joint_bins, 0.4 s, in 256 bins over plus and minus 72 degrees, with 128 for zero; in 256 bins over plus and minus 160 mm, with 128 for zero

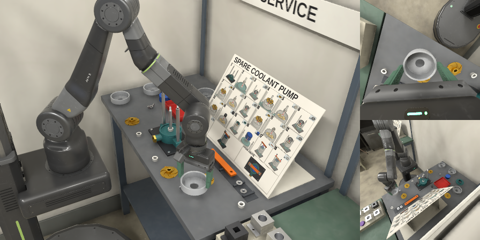R joints 36 39 95 0 46 -69, 390 -321 84, 0 0 -100, -54 84 0, 88. Torso joints 466. Base. Camera -43 -1059 873, 38 74 -55, 89 -46 0

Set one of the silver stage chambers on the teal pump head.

112 108 146 127 130 129 181 128 128 128 128
